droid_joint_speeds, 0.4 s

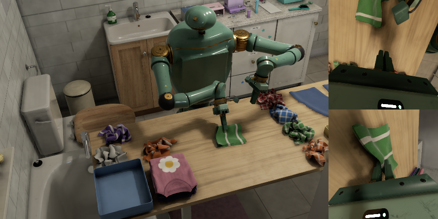R joints 84 14 -95 115 74 -126 59, 499 -14 48, 67 -7 -74, 74 -8 67, 9. L joints 92 53 -73 125 122 -102 11, 445 165 139, 9 -26 -96, -100 0 -9, 4. Torso joints 237. Base. Camera 1736 -585 1243, -77 16 -62, 26 96 -7

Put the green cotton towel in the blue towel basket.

[0.20, 0.07, 0.26, -0.08, 0.38, 0.07, -0.27, 0.93, 0.00, 0.00, 0.00, 0.00, 0.00, 0.00, 0.00, 0.94, 0.000, 0.000, 0.000, 0.000]
